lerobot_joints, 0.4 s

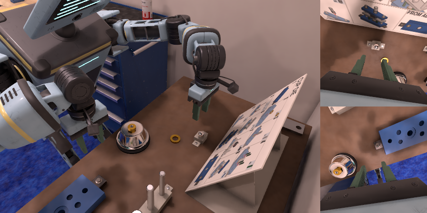R joints 130 46 -78 118 -76 104 83, 435 -196 132, 0 0 -100, -16 -99 0, 44. L joints 134 18 -92 65 -80 97 -138, 620 118 119, -1 0 -100, -10 -100 0, 46. Torso joints 337. Base. Camera 836 -423 638, -44 61 -66, 81 58 0
{"right_j1.pos": 130.3, "right_j2.pos": 46.3, "right_j3.pos": -77.5, "right_j4.pos": 117.6, "right_j5.pos": -75.9, "right_j6.pos": 103.6, "right_j7.pos": 83.1, "right_grip.pos": 40, "left_j1.pos": 134.0, "left_j2.pos": 17.6, "left_j3.pos": -91.5, "left_j4.pos": 65.1, "left_j5.pos": -80.1, "left_j6.pos": 97.0, "left_j7.pos": -137.5, "left_grip.pos": 42, "t1.pos": 336.5, "forward.pos": 0.0, "left.pos": 0.0, "turn_left.pos": 0.0}

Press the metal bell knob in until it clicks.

{"right_j1.pos": 129.7, "right_j2.pos": 55.7, "right_j3.pos": -77.1, "right_j4.pos": 119.4, "right_j5.pos": -76.2, "right_j6.pos": 104.8, "right_j7.pos": 75.4, "right_grip.pos": 40, "left_j1.pos": 130.7, "left_j2.pos": 14.5, "left_j3.pos": -92.8, "left_j4.pos": 59.6, "left_j5.pos": -82.0, "left_j6.pos": 94.0, "left_j7.pos": -137.1, "left_grip.pos": 42, "t1.pos": 339.1, "forward.pos": 0.0, "left.pos": 0.0, "turn_left.pos": 0.0}
